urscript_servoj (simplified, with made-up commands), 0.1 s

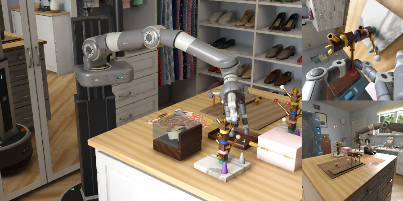R joints -37 70 -4 38 -66 61 -98, 883 369 182, 73 -27 -63, -46 48 -74, 3, tips 0 -16 175, 30 106 171, 0 11 178, -30 99 175. Torso joints 851. Base. Camera 2210 -429 823, -89 30 -34, 33 95 -2
servoj([-0.6421, 1.2152, -0.0666, 0.6546, -1.1540, 1.0684, -1.7176])
rq_move(250)
set_thumb([0.000, -0.016, 0.175])
set_index([0.030, 0.106, 0.171])
set_middle([0.000, 0.011, 0.178])
set_ring([-0.030, 0.099, 0.175])
set_torso([0.851])
set_base([0.000, 0.000, 0.0000])

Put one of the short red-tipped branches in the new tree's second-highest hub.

servoj([-0.6362, 1.1761, -0.0675, 0.7393, -1.1614, 0.9982, -1.6631])
rq_move(255)
set_thumb([0.000, -0.011, 0.173])
set_index([0.030, 0.108, 0.170])
set_middle([0.000, 0.001, 0.173])
set_base([0.000, 0.000, 0.0002])
